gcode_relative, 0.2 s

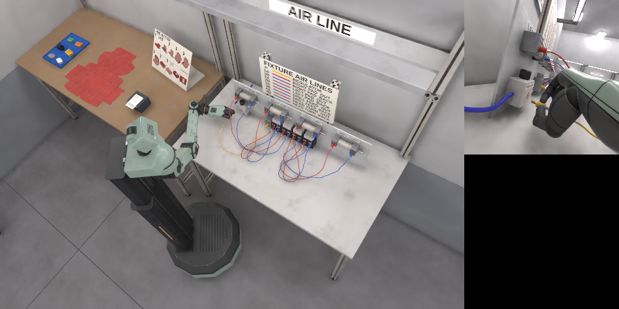R 364 581 52, 71 5 -71, 64 -48 60, 0, tips 24 41 128, 25 67 131, 8 54 75, -13 52 67. Base. Camera 609 -826 1925, -12 50 -86, 99 -2 -15

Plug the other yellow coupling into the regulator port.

G91 G1 X18.2 Y-7.8 Z-1.6 A-0.2 B-0.7 C-0.9 S0.0
